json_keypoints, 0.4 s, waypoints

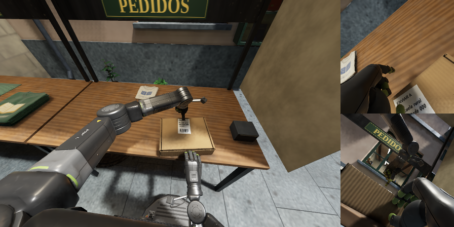R 334 -49 871, 83 10 -54, 54 5 84, 20, tips 15 29 124, 21 64 125, 4 64 125, -12 66 121, -28 68 110. L 571 -18 927, -17 -2 -98, -98 -5 17, 48, tips 16 -17 106, 22 -118 119, 6 -44 74, -10 -40 66, -22 -39 59. Base. Camera 72 9 1462, 69 8 -72, 11 -99 0
{"right": {"points": [234.0, -60.5, 936.7, 323.3, -49.5, 854.8, 344.8, -47.7, 888.2], "thumb": [14.9, 29.3, 124.2], "index": [20.9, 64.0, 125.4], "middle": [4.3, 64.2, 125.3], "ring": [-12.4, 65.5, 121.4], "little": [-27.5, 67.7, 109.5]}, "left": {"points": [591.6, -15.8, 1045.4, 537.2, -19.6, 933.2, 604.4, -16.5, 921.3], "thumb": [15.9, -17.3, 106.4], "index": [21.9, -117.5, 118.9], "middle": [6.1, -43.8, 74.4], "ring": [-10.2, -40.2, 66.4], "little": [-21.7, -38.5, 59.5]}, "base": [0.0, 0.0, 0.000]}

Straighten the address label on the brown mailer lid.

{"right": {"points": [243.0, -55.3, 936.2, 332.2, -45.1, 854.1, 354.1, -43.5, 888.1], "thumb": [14.9, 29.0, 124.3], "index": [20.9, 65.5, 125.5], "middle": [4.3, 64.1, 125.4], "ring": [-12.4, 65.4, 121.4], "little": [-27.4, 67.6, 109.5]}, "left": {"points": [596.0, -15.6, 1037.2, 541.8, -19.3, 924.9, 608.5, -16.3, 913.1], "thumb": [15.8, -16.9, 106.2], "index": [21.8, -117.5, 119.1], "middle": [6.1, -43.9, 74.8], "ring": [-10.2, -40.1, 66.8], "little": [-21.5, -38.5, 59.5]}, "base": [0.0, -0.1, 0.000]}
